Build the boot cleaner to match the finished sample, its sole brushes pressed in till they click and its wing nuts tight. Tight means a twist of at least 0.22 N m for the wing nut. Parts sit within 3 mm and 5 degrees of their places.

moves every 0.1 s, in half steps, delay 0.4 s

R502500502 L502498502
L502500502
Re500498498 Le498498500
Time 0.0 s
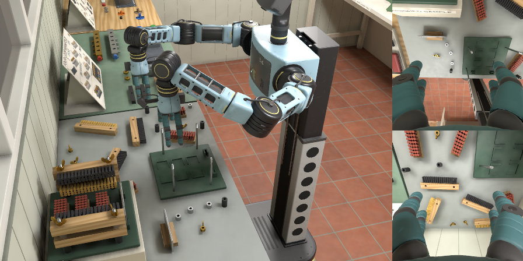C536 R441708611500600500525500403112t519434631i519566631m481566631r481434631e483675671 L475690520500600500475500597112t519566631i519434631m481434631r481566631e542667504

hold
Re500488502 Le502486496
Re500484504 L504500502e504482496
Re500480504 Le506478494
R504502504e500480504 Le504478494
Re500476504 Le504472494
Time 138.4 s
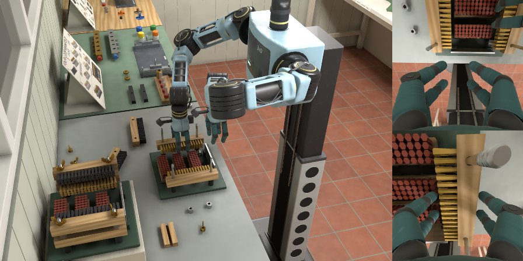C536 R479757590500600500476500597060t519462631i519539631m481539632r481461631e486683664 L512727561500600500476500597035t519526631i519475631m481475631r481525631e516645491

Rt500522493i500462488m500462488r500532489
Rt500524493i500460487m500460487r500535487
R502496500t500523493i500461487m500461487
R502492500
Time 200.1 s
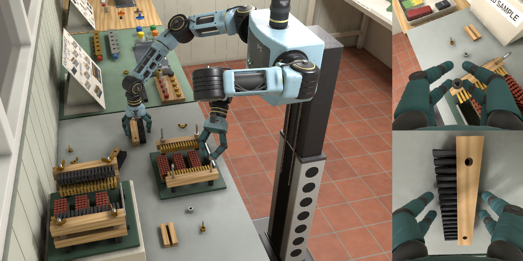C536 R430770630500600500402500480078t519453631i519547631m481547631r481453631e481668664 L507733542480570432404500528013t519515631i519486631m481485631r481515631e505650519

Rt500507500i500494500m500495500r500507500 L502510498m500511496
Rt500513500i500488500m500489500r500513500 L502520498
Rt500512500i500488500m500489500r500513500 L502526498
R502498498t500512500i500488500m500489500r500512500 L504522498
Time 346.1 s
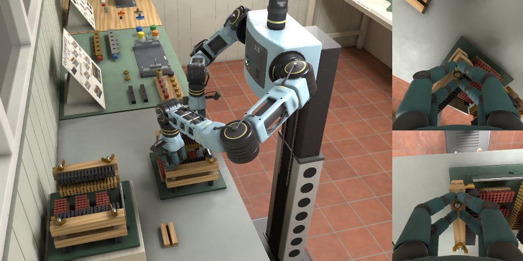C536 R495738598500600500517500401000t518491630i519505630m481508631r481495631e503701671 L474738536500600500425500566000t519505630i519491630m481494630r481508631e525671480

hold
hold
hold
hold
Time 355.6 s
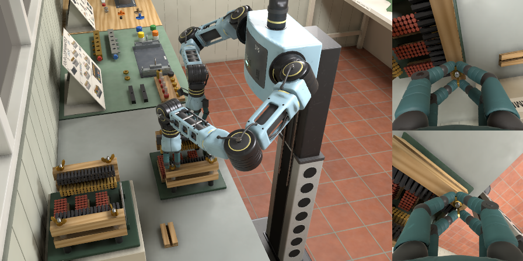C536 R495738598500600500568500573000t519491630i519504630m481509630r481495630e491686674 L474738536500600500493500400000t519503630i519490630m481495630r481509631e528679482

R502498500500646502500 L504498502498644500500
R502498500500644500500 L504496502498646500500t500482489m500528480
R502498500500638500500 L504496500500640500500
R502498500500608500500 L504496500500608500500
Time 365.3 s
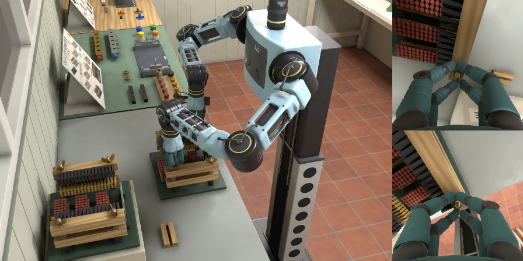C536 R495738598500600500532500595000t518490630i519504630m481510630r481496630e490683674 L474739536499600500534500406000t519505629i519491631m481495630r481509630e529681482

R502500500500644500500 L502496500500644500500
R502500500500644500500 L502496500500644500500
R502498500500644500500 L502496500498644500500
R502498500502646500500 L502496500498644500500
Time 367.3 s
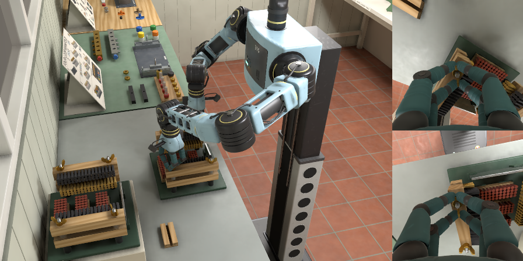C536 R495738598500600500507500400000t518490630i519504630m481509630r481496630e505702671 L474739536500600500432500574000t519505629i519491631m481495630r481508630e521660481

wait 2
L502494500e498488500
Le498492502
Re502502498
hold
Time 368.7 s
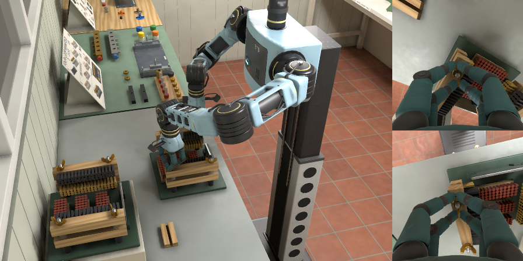C536 R495738598500600500505500400000t518490630i519505630m481510630r481495631e506703670 L474739536500600500433500574000t519505630i519491631m481494630r481509630e520656482

R502498500500364500500t500489501i500521500r500479499 L504498500500364500500t500520500i500487500m500481499r500513500
R502498502500354500500i500512500m500508500r500486499 L502498500500354500500t500513500m500486499r500509500
R502498502500350500500t500498500i500503500r500496500 L502500500500350500500t500502500m500496500r500504500e500508500
R502498502500350498500r500502500 L502500500500350500500
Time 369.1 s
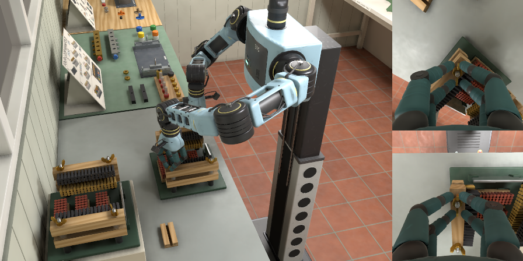C536 R495738597500600500524500403007t518486630i519510630m481513631r481490631e504701671 L473738536500600500420500560007t519510630i519487631m481489631r481512631e521656481

R502498500500350498500 L504500500500350500500m500502501
R502498500500350500500 L502498500500350500500e502504498
R502500500500350500500 L502498500502350500500m500501500
R502500500500350500500 L502498500502350500500
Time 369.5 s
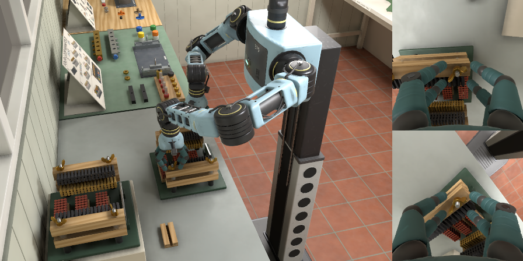C536 R495738598499600500592501461035t518475631i519527631m481525631r481472631e499695673 L474738536500600500404500472036t519527631i519475631m481473631r481525631e521657481

R502498500500350500500 L502498500500350500500
R502498500500350500500 L502500500500348500500e500510502
R502498502500350500500 L502500500500348500500
R502498502500350500500 L502500500500350500500
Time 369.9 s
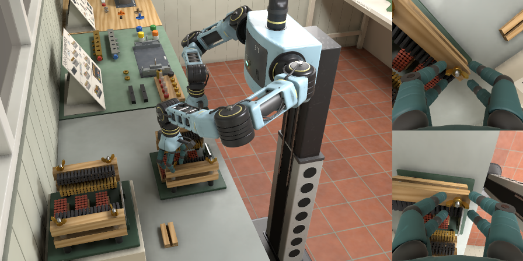C536 R495738598500600500588500547035t518475631i519526631m481525631r481474631e494690673 L474738536500600500460500408036t519526631i519474631m481474631r481525631e521658481

R502498500500350500500 L502498500500350500500e502510500
R502498500500350500500 L502498500500350502500
R500500500500350500500 L504498500500350502500e502508500
R502500500500350498500 L504500500500350502500
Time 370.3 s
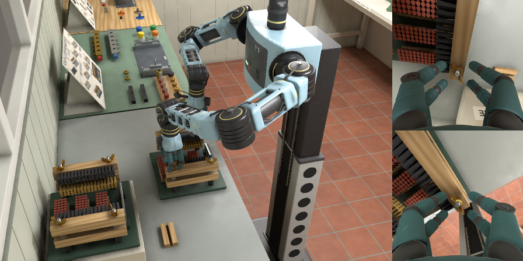C536 R495738598500600500520500598035t518475631i519526631m481525631r481475631e490684674 L474738536500600500546500411036t519526631i519474631m481475631r481525631e522660481

R502500500500350498500 L502500500502350500500e502510500
R502498500500350500500 L502500500502350500500
R502498500500350500500 L502498500500350500500
R502498500500350500500 L502498500500350502500e502508500
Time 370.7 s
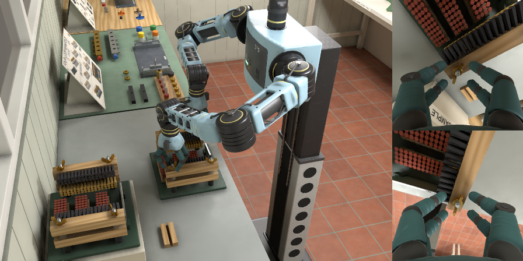C536 R495738598500600500437500578035t518475631i519526631m481525631r481475631e488680673 L474738536500600499598500479036t519526631i519474631m481475631r481525631e522662480

R502498500500350500500 L504500500500350502500
R502498502500350500500 L502498502500350502500
R502500502502350500500 L502498502500350500500e502514502
R502500500502356500500 L502498500500356500500
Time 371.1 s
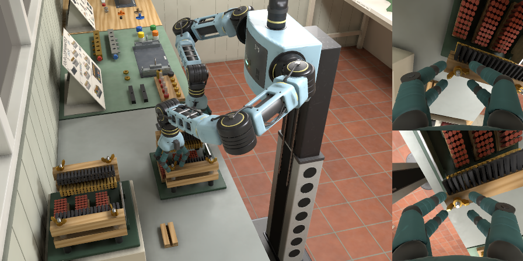C536 R495738597500600500400500501035t518475631i519526631m481525631r481475631e485675673 L474738536500600500578500562036t519526631i519474631m481475631r481525631e523664480

R502500500500388500500 L502500500500388500500
R502498500500424500500 L502500500500424500500
R502498500500452500500 L504500500500452500500
R502498500500464500500 L502498506500464502500e506530504
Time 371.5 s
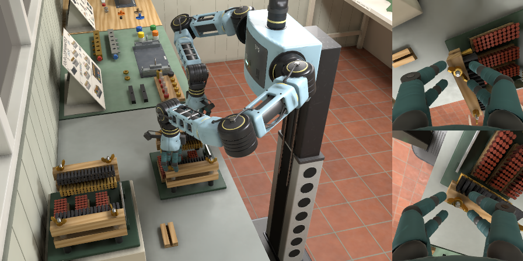C536 R495738598500600500435500424035t518475631i519526631m481525631r481475631e483671672 L474738536500600500502500600036t519526631i519474631m481475631r481525631e523666480

R502500500502466500500 L502496508500468502500e528598518
R502500500502468500500 L502498504500468500500e546642536
R502500500500468500500 L502500496500466500500e552650552
R502498500500468500500 L504504490498464500500e550630564
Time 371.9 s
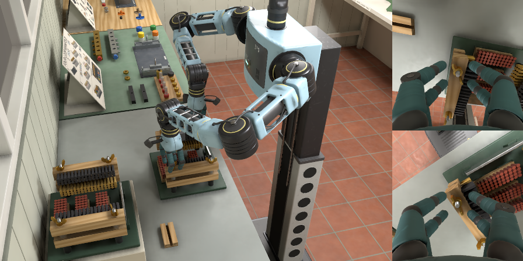C536 R495738597500600500476500403035t518475631i519526631m481525631r481475631e482668671 L474738536500600500457500590036t519526631i519474631m481475631r481525631e524668480

R502498502500468500500 L506504492498466500500e542604566
R502498502500478500500 L506504496498476500500e528568550
hold
R502500500
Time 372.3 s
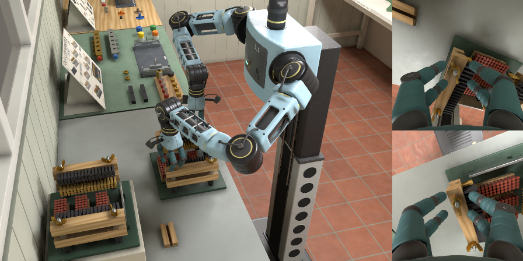C536 R495738597500600500496500400035t518475631i519526631m481525631r481475631e482667671 L473737537500600501441499581036t519526631i519474631m481475631r481525631e530686485

hold
hold
L502498500
hold
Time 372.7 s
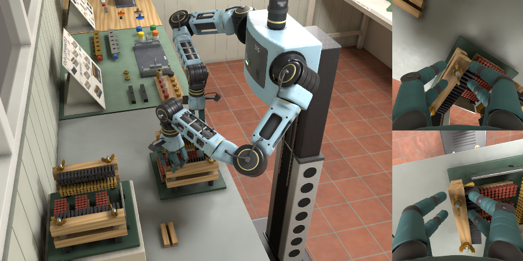C536 R495738598500600500508500400035t518475631i519526631m481525631r481475631e481666671 L474738536500600501431500573036t519526631i519474631m481475631r481525631e535699493

hold
L502500500
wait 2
R502500500500496500500t500505500i500496500m500496500r500504500 L502500500500498500500t500496500i500505500m500505500r500495500
R502500500500494500500 L502500502500496500500
R502500500500494500500t500505500i500496500m500496500r500504500 Lt500496500i500505500m500505500e502508510
R502500500500496500500t500505500i500496500m500496500r500504500 L502500500500496500500t500496500i500505500m500505500r500495500
Rt500505500i500496500m500496500r500504500 Lt500496500i500505500m500505500
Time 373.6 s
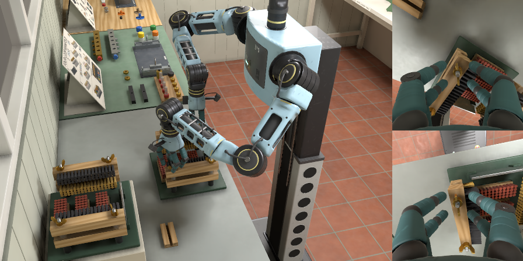C536 R495738598500600500508500400035t518475631i519526631m481525631r481475631e481667671 L474738536500600500431500573036t519526631i519474631m481475631r481525631e535700493

R502500500500498500500t500505500i500496500m500496500r500504500 Lt500496500i500505500m500505500r500495500
Rt500505500i500496500m500496500r500504500 Lt500496500i500505500m500505500r500495500
Rt500505500i500496500m500496500r500504500 Lt500496500i500505500m500505500r500496500
Rt500505500i500496500m500496500r500504500 Lt500496500i500505500m500505500r500495500
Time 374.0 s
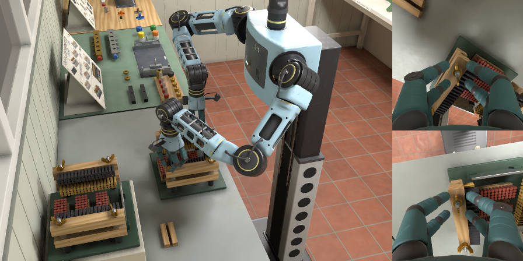C536 R495738598500600500511500401024t518481631i519521631m481521631r481479631e481666671 L473738536500600500430500571025t519521631i519480631m481480631r481520631e536701494

Rt500505500i500496500m500496500r500504500 Lt500496500i500505500m500505500r500496500
Rt501500500i500496500m500496500r500504500 Lt500496500i500505500m500505500r500495500
R502500500500508500500t500499500i500496501m500496501r500504501 L504500500500508500500t500496500i500505500m500505500r500495500
R502500500500548500500i500496501m500496501r500504501 L502500500500550500500t500496500i500500499m500505500r500495500
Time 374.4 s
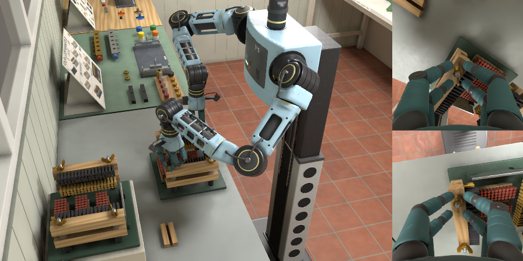C536 R495738598500600500511500401013t518487631i519516631m481516631r481484631e481666671 L474738536500600500429500571014t519516631i519486631m481486631r481515631e536701495

R502500500500594500500i500496500m500498500r500504500 L502500500500596500500t500496500i500500499m500504500r500501500
R502500500500628500500i500494500m500500499r500506500 L502500500500632500500t500496501m500499500r500501500
R502500500500640502500t500501500i500496500m500498499r500504500 L502500500500644500500t500496500r500500499
R502500500500644502500t500510496i500488494m500485494r500512494 L502500500500648500500t500494496i500514494m500513493r500484493
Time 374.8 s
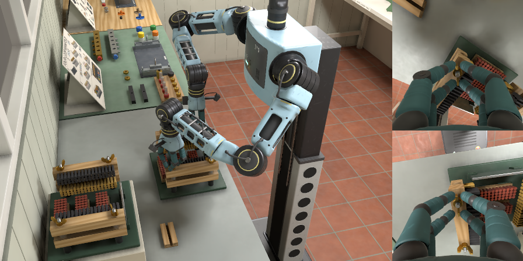C536 R495738598500600500511500401007t519489631i519512631m481512631r481488631e481666671 L474738536500600500430500571005t519511631i519490632m481492631r481510631e536701494

R502500500500646502500t500518491i500478486m500472485r500522486 L502500500500650500500t500487491i500526486m500526485r500472485e486464474
R502500500500646500500t500523487i500471478m500466478r500530478 L502498500500650500500t500481488i500534478m500533478r500466478
R502498500500646500500t500521488 L502498500500650500500i500532479m500531478
R504498500498646500500i500472480 L502498500500650500500t500482489m500531479
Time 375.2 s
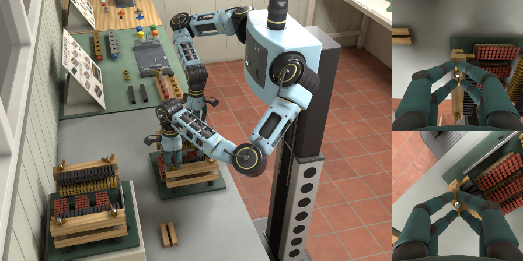C536 R495738598500600500450500413003t518488632i519507631m481512631r481493631e483670671 L474738536500600500487500599002t519506631i519488631m481492631r481512632e534697491

R504498500498646502500 L502498500500652500500
R504498500500646502500e510520504 L502498500500652498500
R502498500500646502500 L502498500500650498500
R502498500500646500500 L502498500500650498500
